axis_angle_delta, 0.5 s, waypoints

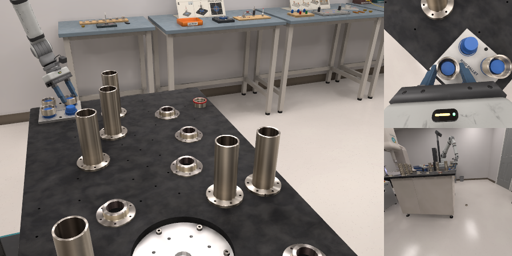R 321 -369 837, -32 -34 -89, -73 68 1, 55. Base. Camera -1168 -420 1420, 84 -28 -46, -32 -95 -1

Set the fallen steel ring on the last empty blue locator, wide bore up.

position: 0.0 0.0 -0.1; rotation: 0.20 0.07 0.98 0.6; gripper: 6.9
base: 0.0 0.0 0.0
